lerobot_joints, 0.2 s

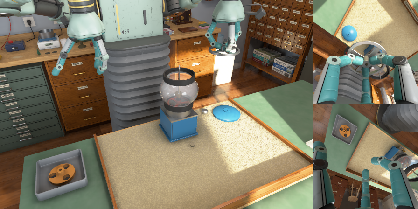R joints 112 41 -91 95 -117 126 99, 497 -222 1136, 0 0 -100, -6 100 0, 82, tips 0 -101 137, 20 12 146, -20 11 146. L joints 121 36 -108 94 -101 109 2, 506 197 1131, 0 0 -100, 96 -29 0, 16, tips 0 17 132, 13 -8 132, -13 -7 132. Torso joints 380. Base. Camera 1120 -246 1393, -80 26 -55, 33 94 -3
{"right_j1.pos": 111.5, "right_j2.pos": 40.6, "right_j3.pos": -91.2, "right_j4.pos": 95.3, "right_j5.pos": -116.8, "right_j6.pos": 125.8, "right_j7.pos": 98.5, "right_grip.pos": 58, "right_thumb_x.pos": 0.0, "right_thumb_y.pos": -101.3, "right_thumb_z.pos": 136.8, "right_index_x.pos": 20.2, "right_index_y.pos": 11.5, "right_index_z.pos": 146.2, "right_middle_x.pos": -20.0, "right_middle_y.pos": 11.4, "right_middle_z.pos": 146.3, "left_j1.pos": 121.1, "left_j2.pos": 35.5, "left_j3.pos": -107.7, "left_j4.pos": 93.6, "left_j5.pos": -100.8, "left_j6.pos": 109.2, "left_j7.pos": 2.1, "left_grip.pos": 11, "left_thumb_x.pos": 0.0, "left_thumb_y.pos": 17.4, "left_thumb_z.pos": 131.8, "left_index_x.pos": 12.8, "left_index_y.pos": -7.7, "left_index_z.pos": 132.3, "left_middle_x.pos": -13.2, "left_middle_y.pos": -7.4, "left_middle_z.pos": 132.3, "t1.pos": 379.5, "forward.pos": 0.0, "left.pos": 0.0, "turn_left.pos": 0.0}

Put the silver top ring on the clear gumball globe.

{"right_j1.pos": 111.5, "right_j2.pos": 40.7, "right_j3.pos": -91.1, "right_j4.pos": 95.4, "right_j5.pos": -116.8, "right_j6.pos": 125.8, "right_j7.pos": 98.6, "right_grip.pos": 58, "right_thumb_x.pos": 0.0, "right_thumb_y.pos": -100.9, "right_thumb_z.pos": 137.2, "right_index_x.pos": 19.7, "right_index_y.pos": 11.1, "right_index_z.pos": 145.7, "right_middle_x.pos": -19.7, "right_middle_y.pos": 10.8, "right_middle_z.pos": 145.6, "left_j1.pos": 119.1, "left_j2.pos": 29.5, "left_j3.pos": -103.0, "left_j4.pos": 98.2, "left_j5.pos": -99.4, "left_j6.pos": 107.4, "left_j7.pos": 14.4, "left_grip.pos": 0, "left_thumb_x.pos": 0.0, "left_thumb_y.pos": 8.5, "left_thumb_z.pos": 126.8, "left_index_x.pos": 0.9, "left_index_y.pos": -0.6, "left_index_z.pos": 123.4, "left_middle_x.pos": -1.2, "left_middle_y.pos": 0.5, "left_middle_z.pos": 124.1, "t1.pos": 379.5, "forward.pos": 0.2, "left.pos": -0.1, "turn_left.pos": 0.0}
